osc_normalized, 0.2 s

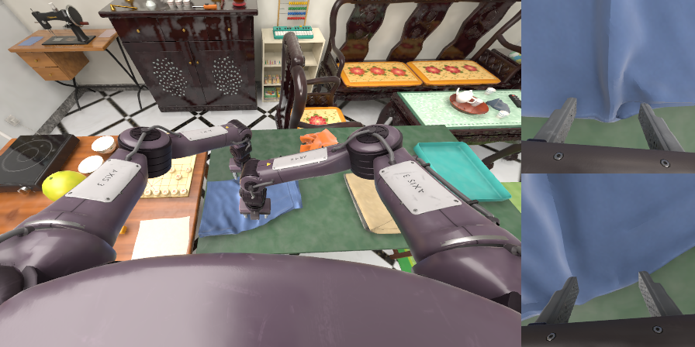R 362 31 821, 0 -1 -100, 2 -100 1, 70. L 551 94 808, 0 0 -100, -4 100 0, 72. Base. Head 2 58. Camera 127 3 1517, 53 2 -85, 4 -100 0

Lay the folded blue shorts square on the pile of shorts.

[-0.060, 0.162, 0.003, -0.003, 0.003, 0.010, -0.27, -0.001, 0.002, 0.000, 0.000, 0.000, 0.000, -0.31, 0.000, 0.000, 0.000, 0.000, 0.000]
